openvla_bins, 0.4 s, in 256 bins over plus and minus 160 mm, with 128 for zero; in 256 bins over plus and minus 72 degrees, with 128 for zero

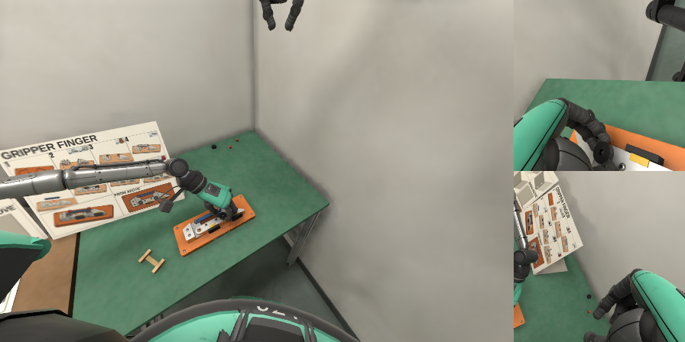R 43 -268 305, 1 69 73, -91 -30 29, 7, tips 16 31 125, 15 63 125, 6 43 74, -10 40 66, -21 39 59. L -115 148 574, 0 69 73, -98 -12 12, 18, tips 16 -30 124, 24 -64 125, 6 -63 124, -9 -41 58, -21 -40 53. Base. Camera 569, 0 -69 -73

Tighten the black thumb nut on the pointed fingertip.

128 128 128 128 128 128 19 128 128 128 128 128 128 128 128 128 128 128 128 128 128 128 128 128 128 129 185 188 11 128 131 129 128 127 128 128 127 128 128 128 127 128 127 127 128 128 128
